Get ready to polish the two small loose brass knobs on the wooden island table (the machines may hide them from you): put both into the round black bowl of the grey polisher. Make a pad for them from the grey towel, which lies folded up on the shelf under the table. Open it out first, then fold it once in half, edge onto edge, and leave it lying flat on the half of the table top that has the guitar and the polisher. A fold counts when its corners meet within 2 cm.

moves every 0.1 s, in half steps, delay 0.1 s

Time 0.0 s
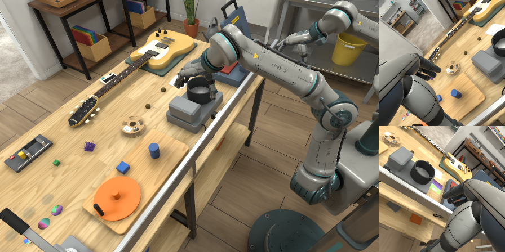C549 R587641451500600500424500564093t515490622i521603619m504605623r487605619l472601598e683633444 L499625399499600499577500436093t515510622i521397619m504395623r487394619l472398598e588621365

hold
R500496500 L500496500
R500488500e500486500 L500486500e500486500
R500474500e501472502 L500474500e501472502
R500462500e500462500 L500464500e501462502
R502452499e498458497 L500454500e496458497
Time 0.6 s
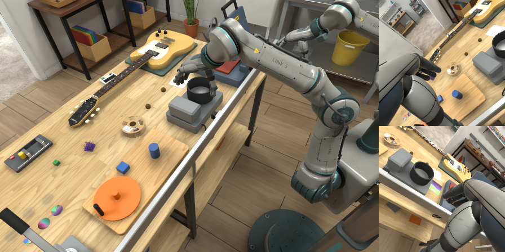C549 R587636451500600500424500564093t515490622i521603619m504605623r487605619l472601598e683630444 L499621399499600499577500436093t515510622i521397619m504395623r487394619l472398598e588618365

R500446500e497454495 L500446500e493458495
R500454500e498458497 L499454498e496460497
R500460500e500460500 L500460500e500460500
R500462500e500460500 L500460500e500460500
R500462500e501460502 L501462502e503460501
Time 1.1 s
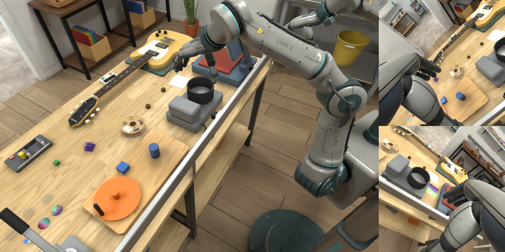C549 R588624451500600500424500564093t515490622i521603619m504605623r487605619l472601598e683619443 L499608399499600499577500436093t515510622i521397619m504395623r487394619l472398598e587607364

R500462500e501460502 L500462500e503460501
R500458500e500460500 L500458500e500460500
R500458500e500458500 L500458500e500458500
R500460500e500458500 L500460500e500458500
R500462500e501460502 L500462500e501460502
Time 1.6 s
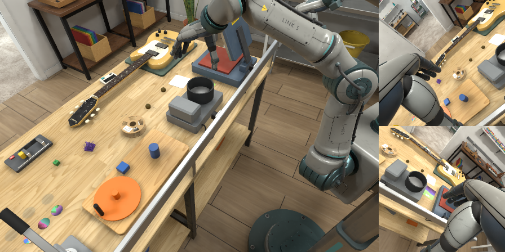C549 R588612451500600500424500564093t515490622i521603619m504605623r487605619l472601598e683607443 L499597399499600499577500436093t515510622i521397619m504395623r487394619l472398598e587595364

R500460500e500460500 L500460500e500460500
R500462500e500460500 L500462500e502460499
R500468500e502462503 L500468500e505460502
R500480500e503472505 L500480500e507468505
hold
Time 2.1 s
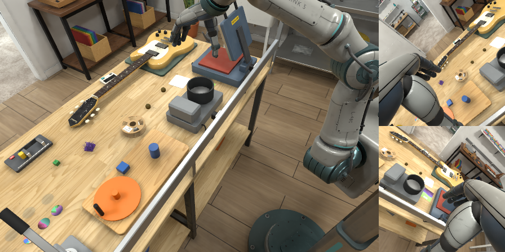C549 R588602451500600500423500564093t515490622i521603619m504605623r487605619l472601598e683595444 L499587399499600500577500436093t515510622i521397619m504395623r487394619l472398598e588583365

hold
hold
hold
hold
hold
Lr500503501
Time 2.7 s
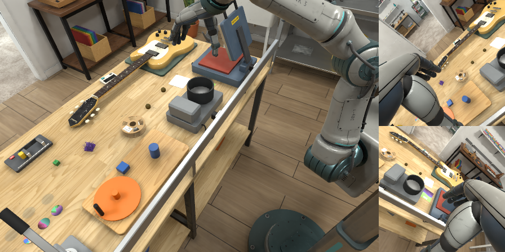C549 R588602451500600500424500564093t515490622i521603619m504605623r487605619l472601598e684595444 L499587399499600499577500436093t515510622i521397619m504395623r487394619l472398598e588583365

Li501500500m501500500r500522503l501510505
Li502500500m502500500r501550493l503534506
Li502500500r503565467l507558491
Lr503547460l508554473
Lr502523467l505532472
